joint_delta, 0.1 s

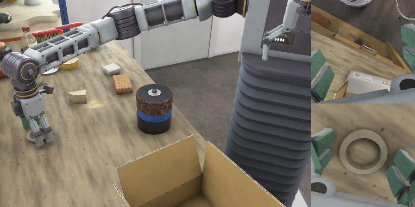R joints 49 67 -44 58 -107 89 -165, 558 -706 16, 0 0 -100, 50 87 0, 92. L joints 113 25 -84 117 -64 94 -86, 352 -26 300, 0 0 -100, 0 100 0, 112. Torso joints 382. Camera 1133 -98 645, -77 -29 -56, -36 93 1

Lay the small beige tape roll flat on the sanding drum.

R500500500501500500500465
